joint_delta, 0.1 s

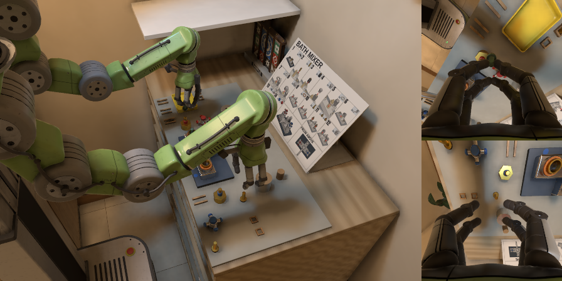R joints -3 18 26 74 107 163 20, 564 -169 152, 0 0 -100, 0 100 0, 41, tips 19 -29 147, 18 29 147, -18 29 147, -18 -29 146. L joints 6 -8 58 58 54 -140 -92, 508 241 112, -1 -1 -100, 77 64 -1, 5, tips 19 10 147, 18 -11 147, -18 -5 145, -18 5 145. Torso joints 842. Base. Camera 280 -682 896, 22 66 -72, 95 -32 0

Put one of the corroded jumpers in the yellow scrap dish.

R500500500500499500500501t500500500i500500500m500501500r500500500 L561532433521470537351495t500486494i500521490m500516491r500484491 B500500500
